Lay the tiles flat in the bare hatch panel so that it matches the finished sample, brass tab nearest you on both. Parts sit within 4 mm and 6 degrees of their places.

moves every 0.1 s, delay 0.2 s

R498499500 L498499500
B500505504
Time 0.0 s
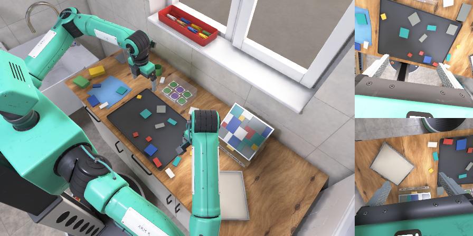C556 R522690337500600500423500564110e516674253 L465687421500600500577500436110e387643471

B500518514
B499535527
B498547536
B498552540
B499548538
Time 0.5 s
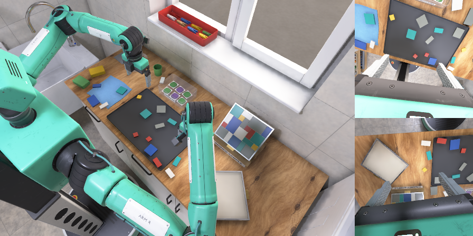C556 R513690354499600500419499559110e513675271 L450687435499600500581501441110e368643480

B499537529
R506502493 B499519516
hold
hold
hold
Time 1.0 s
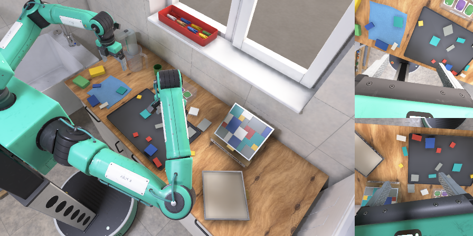C556 R497689375500600500414500551110e504674291 L428686451500600500586500448110e345643487

hold
hold
hold
hold
hold
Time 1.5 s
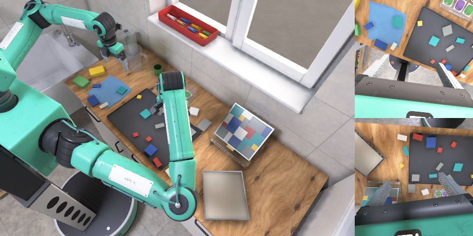C556 R497690376500600500414500551110e505674292 L428687451500600500586500448110e344643487

hold
hold
R497500504500502500497 L492499503500499500500
R496501507500504500494e505505510 L486499505500498500500
R495505513500506500500e507506515 L476499509500496500500
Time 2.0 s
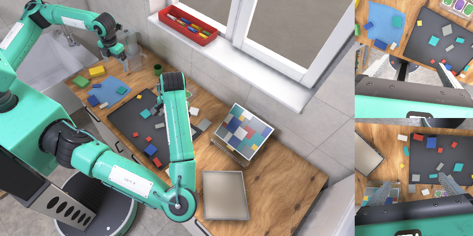C556 R498690375500600500415500552107e505675292 L428686450500600500586500449110e344643488

R493507519500508499500e509508522 L466499514500494500500
R492510525500510499500e511513529 L456499518500494500500
R491511529500510500495e510512532 L450500521500494500500
R491512530500510500500e509511532 L448500521500494500500
R491513529500510500497e508506528 L448499520500493500500
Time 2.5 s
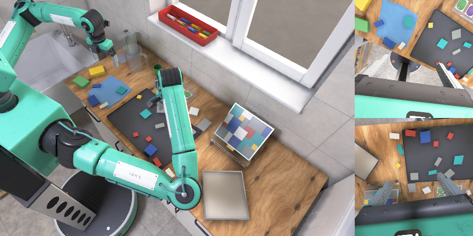C556 R495695386500600500423500564099e509680304 L411687458500600500590500457110e325644493

R491514528501510500500e507502525 L448501518500493500500
R492514528501510500497e506499524 L448500518500494500500
R491514528501510500500e505496524 L448500518500494500500
R490514528500510499500e504499528 L447501518500494501500
R490515528500510499500e504505529 L447503517500494501500
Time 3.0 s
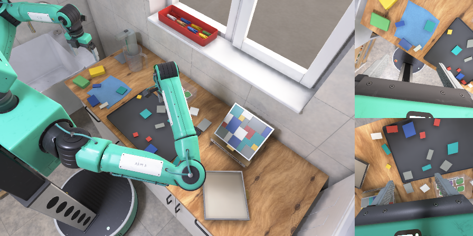C556 R491702401499600500436500577093e513680317 L385687468501600500595499468110e296648495

R491516528500510500495e503505529 L447502516500493500500
R491516527501510500500e502506526 L447502515499493500500
R491515527501510500497 L447500515500494501500
R491517526501510500500 L446503514500494501500
R491518526500510500497 L447503514500494500500
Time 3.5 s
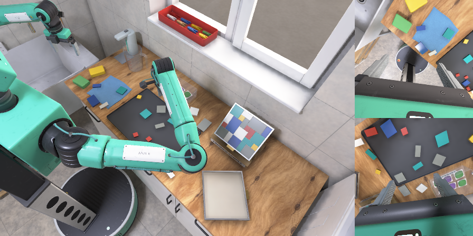C556 R487711416500600500452500588085e514682331 L357688477500600500598500479110e267654489

R491519525500510500500 L447503513500493500500e451513472
R491520524500510499497 L446502513500493501500e453512469
R491521523501510499500 L446502511500494501500e456514467
R492521523501510500500 L447503510500494501500e460517467
R492522522501510500500 L447503510500494500500
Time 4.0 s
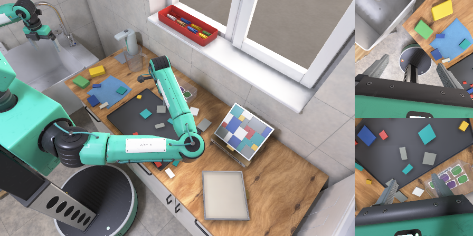C556 R483721429500600500468500595079e513688344 L330690484500600500600500490110e241662473

R492523521501510500495 L446504510500494500500
R493526518500510500500 L446504509500493501500
R494526516500510500497 L447503507500493501500
R496526512500510500500 L452503506501494501500
R496523507501509500497 L458503506501494501500e484512472
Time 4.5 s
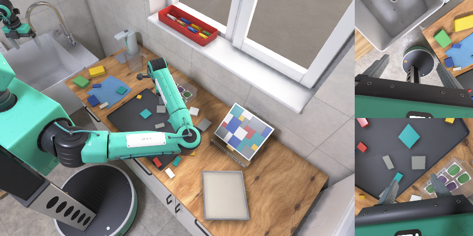C556 R479734440500600499486501599071e510694354 L302693490501600499600499502110e223670453

R498516503501507500500 L471502503500495500500e490510481
R499510500500505500500 L483500501500497500500
R501504500 L492499500
L498499499500499501500
R500499499501500500500
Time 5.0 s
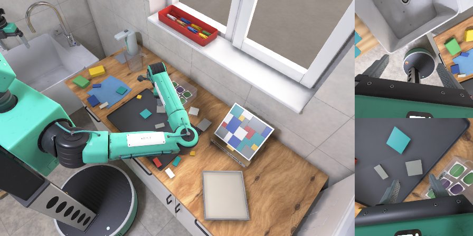C556 R478742443500600499498501600068e509698356 L288694492501600500600499509110e217674443

hold
R500499498
hold
R500499498 L500499498
R500499497 L500498498
hold
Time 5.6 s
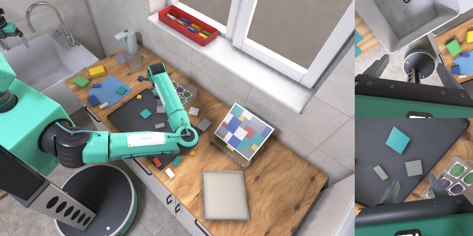C556 R478742443500600500498500600068e509698355 L288694492500600500600500509110e217674443

hold
hold
R501504499
R501510499
R501520499
R500528499
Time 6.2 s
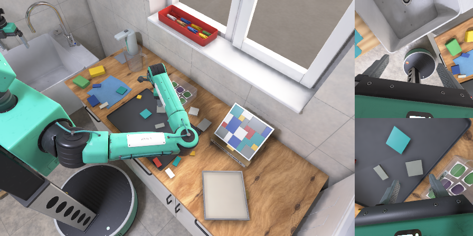C556 R478744442500600500498500600068e509699355 L288694492500600500600500509110e217674443

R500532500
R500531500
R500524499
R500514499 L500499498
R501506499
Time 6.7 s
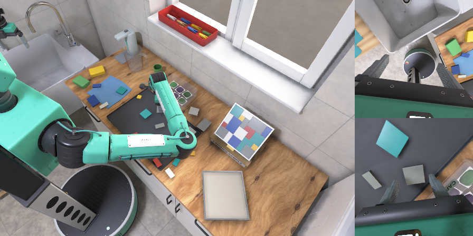C556 R478759443500600500498500600068e507705354 L288694492500600500600500509110e217674443

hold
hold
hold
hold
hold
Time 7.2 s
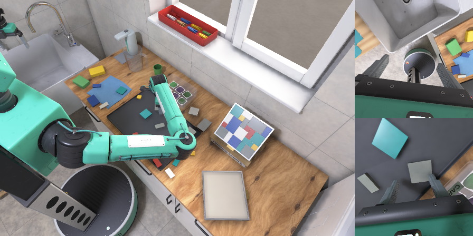C556 R478761443500600500498500600068e507705354 L288694492500600500600500509110e217674443

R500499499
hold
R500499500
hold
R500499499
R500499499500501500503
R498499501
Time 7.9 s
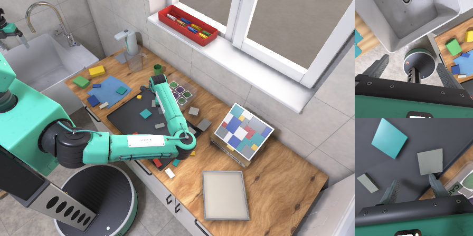C556 R478761443500600500498500600068e507705354 L288694492500600500600500509110e217674443

R496499504500500500493
R492499510
R488500516500500500491
R486501518
R486502517
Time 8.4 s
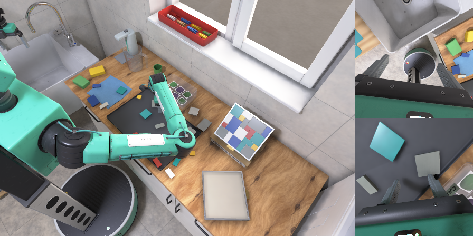C556 R476761446500600500498500600062e505706359 L288694492500600500600500509110e217674443

R489501513
R493500508500499500500
hold
R499500500500500500503
hold
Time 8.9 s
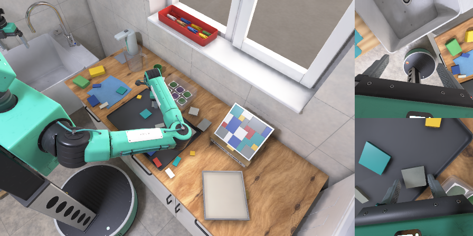C556 R470761454500600499498501600062e503707366 L288694492500600500600500509110e217674443

R500499499500500500495
R501499498
hold
hold
hold
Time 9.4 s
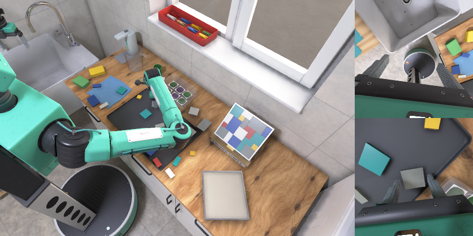C556 R470762454500600499498501600060e503707366 L288694492500600500600500509110e217674443

R500500499
R500502499
R500504499
R500506498501500500500
R500505498
R501503498
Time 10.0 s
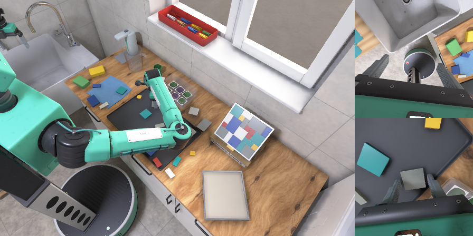C556 R470763454500600500498500600060e502708366 L288694492500600500600500509110e217674443

hold
R500500499
R500500499500500501485
hold
hold
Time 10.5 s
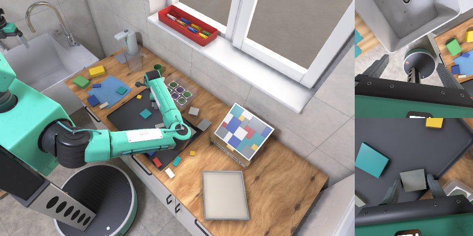C556 R470764453500600500498500600051e502709366 L288694492500600500600500509110e217674443

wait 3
R500493498
R501487497
R506479489500501500500
R513475480500503500500
R521475469500507500500
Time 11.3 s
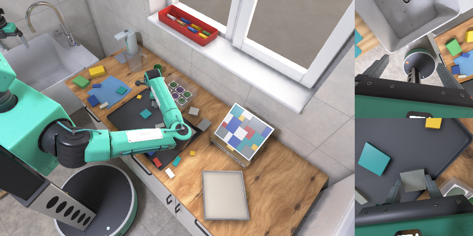C556 R471760452499600500498500600051e504707364 L288694492500600500600500509110e217674443

R527480461500510500500
R529485455500512500500
R530488454500514500500
R530490454500515500500
R529492454500515500500
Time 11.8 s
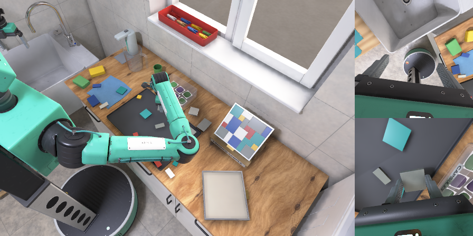C556 R484750433500600501516499599051e510700343 L288694491500600500600500509110e217674443

R529493454500515500500
R530494454499514500500
R531494455499514500500
R530495455500515500500
R530496455500515500500
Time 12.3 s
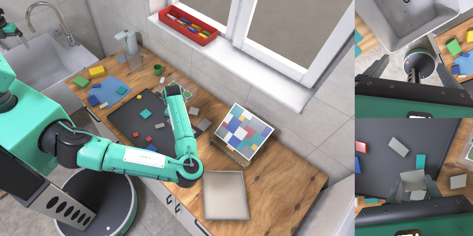C556 R500747409500600500542500591051e511691317 L288693491500600500600500509110e217674443

R530496455500514500500
R530496455500514500500
R530496455500515500500
R530496454500515500500
R531496454500515500500
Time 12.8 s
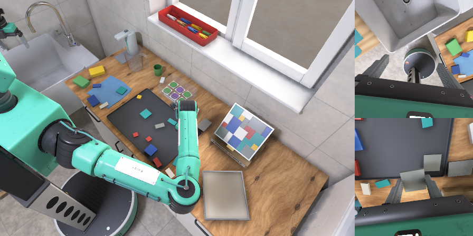C556 R516745386500600501564500577051e506679294 L288693491500600500600500509110e217674443

R530497454500515500500
R529498455500514500500
R529498454499514500500
R529498454499514500500
R530498453500515499500
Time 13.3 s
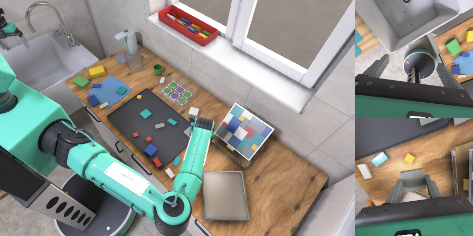C556 R531744363500600500582500557051e498667279 L288693491500600500600500509110e217674443

R530499453500515499500
R531499454500515500500e489490487
R530499455500515500500
R530499456500514499500
R530500454499514499500
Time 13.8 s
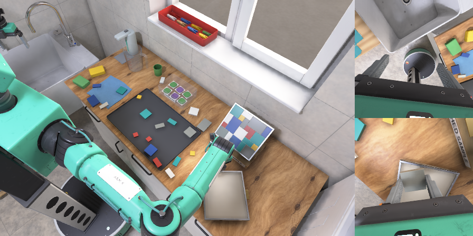C556 R547744339500600501594500533051e491659271 L288693491500600500600500509110e217673443

R530500455500515500500
R530501454500515500500
R530502454500513499500
R528504455500511499500
R525506459500508500500
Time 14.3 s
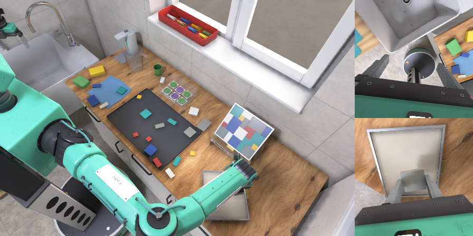C556 R563745316500600501600500508051e489657270 L288693491500600500600500509110e217674443

R521508466499505500500e505510504
R514509478 Le501503501
R507509489
R501505496
R499500499
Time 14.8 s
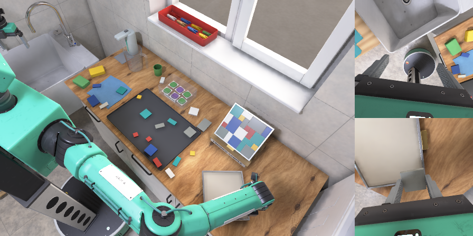C556 R573750301500600500600500500051e492661272 L288694491500600500600500509110e217674443

hold
hold
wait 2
R498499501
hold
hold
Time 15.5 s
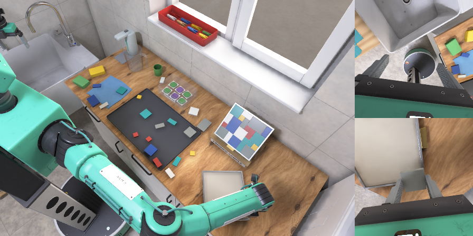C556 R573751301500600500600500500051e492661272 L288693491500600500600500509110e218674443

hold
R498502500
R498506500
R498512501501501500500
R498516501
R498515501
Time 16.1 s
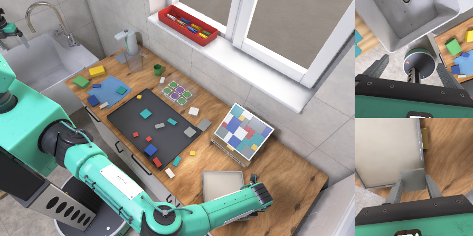C556 R573753301500600500600500500051e492662272 L288693491500600500600500509110e218674443

R498509500
R498503499
hold
hold
hold
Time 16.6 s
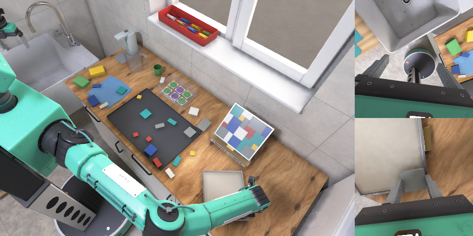C556 R572758302500600501600500499051e493663273 L288693491500600500600500509110e218674443

R500499500
R500500500
R499502500
R499503499
R499504499
R499503499
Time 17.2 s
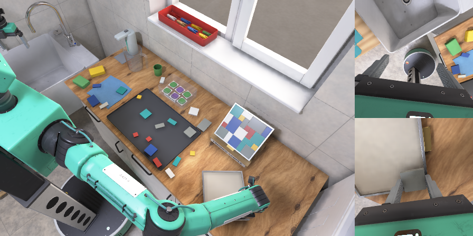C556 R572759302500600501600500499051e494663274 L288693491500600500600500509110e218674443

R499502500
R500501500
hold
hold
hold
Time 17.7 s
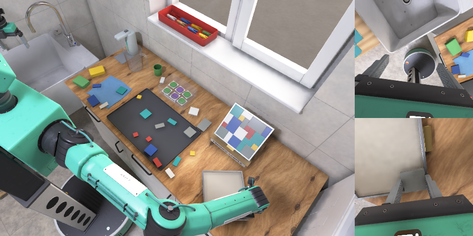C556 R573761302500600501600500499051e494664274 L288693491500600500600500509110e218674443

R499499499
hold
R499500499
R499500498
hold
R499499499
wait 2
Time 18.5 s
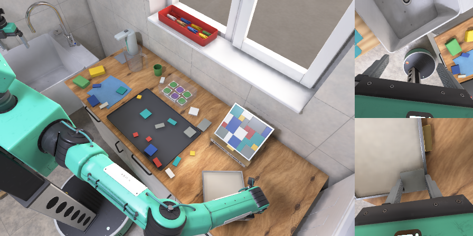C556 R573761301500600501600500499051e494664274 L288693491500600500600500509110e217674443

hold
hold
hold
R499499499500500500514
R499498499500500500507
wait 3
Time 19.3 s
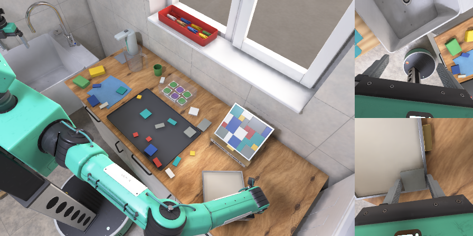C556 R573761302500600500600500499058e494664274 L288693491500600500600500509110e218674443

R499499500
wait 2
R498493500
R496487502
R490480512
R482477524
R472479534500499500500
R465484540500498500500
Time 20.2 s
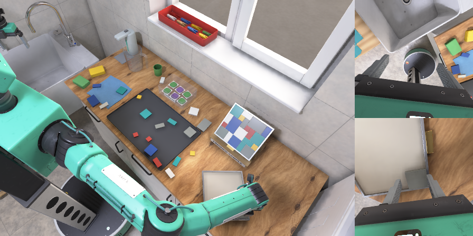C556 R569754307500600500600500499058e492661272 L288693491500600500600500509110e218674443

R461489542500497500500
R460491543500496501500e495496495
R459492543500495501500
R459493543501494501500
R458495541501494500500
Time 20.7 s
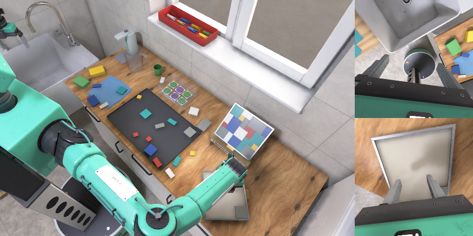C556 R550749328500600500600500505058e488657269 L288693491500600500600500509110e217674443

R458496541500495500500
R457496540500495501500
R457497540500494501504
R457497539500494500500e510514509
R457498539501495500500
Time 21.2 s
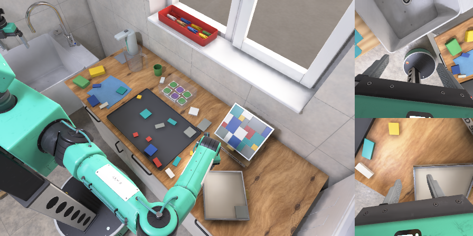C556 R528747350500600500599500515062e491658272 L288693491500600500600500509110e217674443

R457498538501495501497
R456498538500494501500
R456498538500494500500
R456499537500495500500
R455499537500495500500
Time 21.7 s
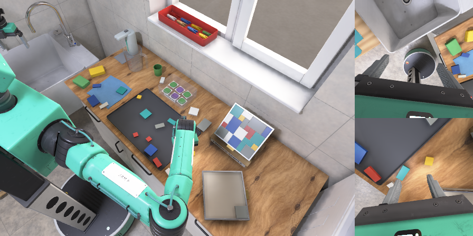C556 R506746370500600500597500525059e498668280 L288693491500600500600500509110e217674443

R454498537500494500500
R453498537500494501505
R453499536500495501500
R453500535500495500496e514533552
R453501535501494500497
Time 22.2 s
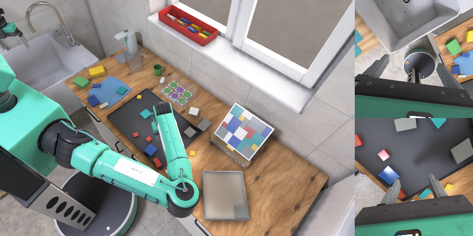C556 R482745390500600500594500534064e508685301 L288693492500600500600500509110e217674443

R452501535501494500500
R452501533500495500500
R452500533500495500500
R453501533500494500500
R452501533500494501500
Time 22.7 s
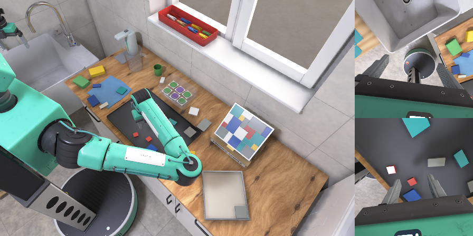C556 R458746408500600500590500543061e510701332 L288694492500600500600500509110e217674443

R452501532500495501500e485518565
R451502532500495500500e483507565
R451503532501495500500e481500565
R451504531501494500500e477500561
R451504529500494500500e475495559
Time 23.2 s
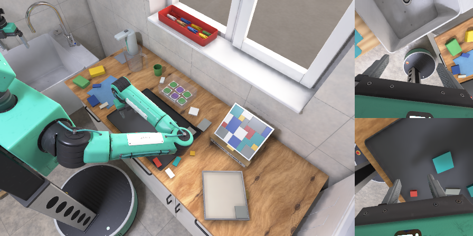C556 R432747426500600500585500552061e502708366 L288694492500600500600500509110e217674443

R450504529500495500500e471494556
R450506528501495501500e467500551
R449508526501496501500e462508546
R451510525
R457515521501499500500
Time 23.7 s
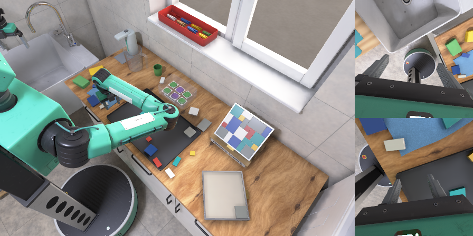C556 R406751441500600499580500560061e486708395 L288694492500600500600500509110e217675443

R466520515
R480519507
R493515502500500501500
R500508499
R501503499
